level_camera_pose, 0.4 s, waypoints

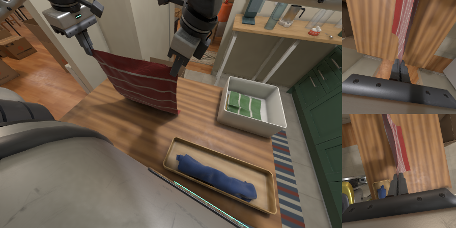R 12 200 301, -29 94 19, 39 -6 92, 2. L -288 197 418, -14 98 13, -38 7 -92, 2. Base. Head 29 54. Camera 1339, 0 81 58, 100 0 0
R503550325471594519539494592002 L428549355486598513462507408002 B500500500 E500500

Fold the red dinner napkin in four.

R498558314468594512536501593000 L423558343483598505463498407000
